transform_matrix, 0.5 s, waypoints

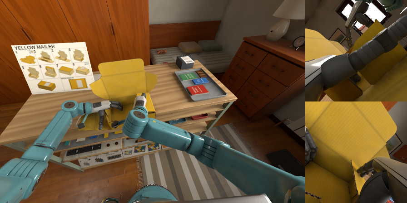R 504 28 894, 38 -6 -92, 92 -12 38, 96, tips 16 -12 122, 20 107 124, 4 106 125. L 550 177 821, 19 -54 -82, -24 78 -57, 59, tips 122 0 32, 20 -72 126, 6 -75 127. Base. Head -4 48. Camera 154 -6 1333, 67 -5 -74, -7 -100 0
right matrix: 0.133 0.917 0.376 0.504 0.991 -0.120 -0.058 0.028 -0.009 0.381 -0.925 0.894; gripper: 0.096; thumb: 0.016 -0.012 0.122; index: 0.020 0.107 0.124; middle: 0.004 0.106 0.125
left matrix: -0.951 -0.242 0.194 0.550 -0.309 0.785 -0.537 0.177 -0.022 -0.571 -0.821 0.821; gripper: 0.059; thumb: 0.122 0.000 0.032; index: 0.020 -0.072 0.126; middle: 0.006 -0.075 0.127
base: 0.000 0.000 0.000
head: -0.069 0.840

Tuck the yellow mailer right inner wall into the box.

right matrix: -0.079 0.984 0.160 0.500 0.976 0.109 -0.189 0.010 -0.203 0.142 -0.969 0.858; thumb: 0.017 -0.008 0.124; index: 0.021 0.106 0.125; middle: 0.005 0.106 0.126
left matrix: -0.954 -0.251 0.164 0.545 -0.300 0.801 -0.518 0.175 -0.001 -0.544 -0.839 0.801; gripper: 0.044; index: 0.020 -0.071 0.126; middle: 0.006 -0.067 0.127
